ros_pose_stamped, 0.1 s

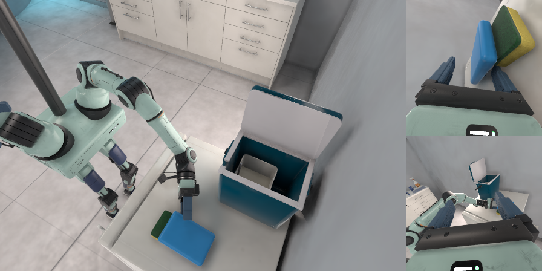R 193 -252 446, 76 64 -13, 64 -77 -6, 94. L 605 -133 57, 48 -86 -19, -21 10 -97, 84. Camera 761 -360 877, -26 55 -79, 89 45 3
right_pose: {position: {x: 0.1934, y: -0.2520, z: 0.4457}, orientation: {x: -0.713, y: -0.237, z: -0.613, w: 0.245}}
right_gripper: {position: 0.0940}
left_pose: {position: {x: 0.6051, y: -0.1326, z: 0.0572}, orientation: {x: -0.245, y: 0.732, z: -0.624, w: 0.119}}
left_gripper: {position: 0.0840}

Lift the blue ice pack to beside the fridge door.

left_pose: {position: {x: 0.6119, y: -0.1470, z: 0.0570}, orientation: {x: -0.244, y: 0.734, z: -0.623, w: 0.120}}
